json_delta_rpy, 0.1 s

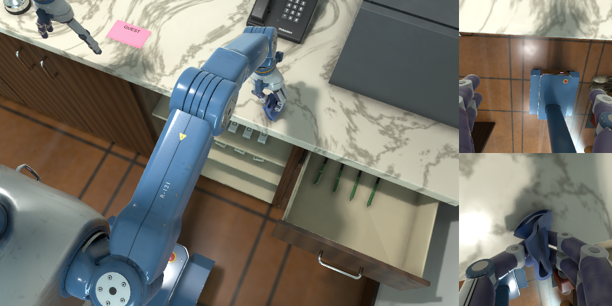R 672 -290 260, -3 -24 -97, -8 -97 24, 7, tips 0 -10 145, 12 15 147, -12 14 147. L 547 225 421, 0 0 -100, 0 -100 0, 126, tips 0 75 145, 12 -74 147, -12 -74 147. Camera 108 -401 1208, 36 15 -92, 40 -92 0

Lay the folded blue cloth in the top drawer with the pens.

{"right": {"position": {"x": -0.5, "y": 0.1, "z": 12.4}, "grip": 0.00}}
